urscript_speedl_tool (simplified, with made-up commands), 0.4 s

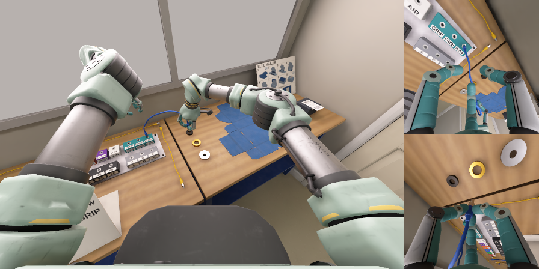R -77 472 511, -20 97 16, -45 5 -89, 7, tips 0 -15 144, 9 4 142, -9 4 143. L -331 390 543, 16 98 12, -27 -7 96, 37, tips 0 27 147, 23 -13 146, -23 -14 147. Base. Head 0 46. Camera 624, -1 72 69, 100 1 0

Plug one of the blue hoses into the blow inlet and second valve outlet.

right: speedl(in_tool([-0.013, 0.014, 0.001, 0.00, 0.01, 0.01]), a=5)
right: rq_move(225)
right: set_thumb([0.000, 0.000, 0.000])
right: set_index([0.000, 0.002, 0.003])
right: set_middle([0.002, 0.000, -0.002])
left: speedl(in_tool([0.018, -0.001, -0.003, -0.02, 0.00, 0.00]), a=5)
left: rq_move(188)
left: set_thumb([0.000, 0.000, 0.000])
left: set_index([0.000, 0.000, 0.000])
left: set_middle([0.000, 0.000, 0.000])
set_base([-0.098, 0.202, 0.230])
set_head([0.00, 0.00])
